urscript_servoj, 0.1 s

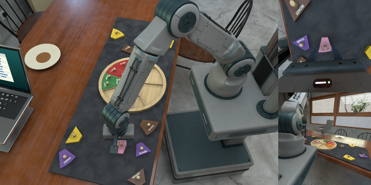R joints -7 41 19 104 -20 38 -44, 533 187 784, 0 1 -100, 99 -13 0, 46. Torso joints 449. Base. Camera 499 556 1661, -7 -56 -82, -99 13 -1
servoj([-0.1196, 0.7178, 0.3371, 1.8235, -0.3568, 0.6553, -0.7735])
rq_move(148)
set_torso([0.449])
set_base([0.000, 0.000, 0.0000])

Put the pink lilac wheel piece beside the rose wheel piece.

servoj([-0.1235, 0.7452, 0.3238, 1.8256, -0.3688, 0.6256, -0.7690])
set_base([0.000, 0.000, -0.0002])
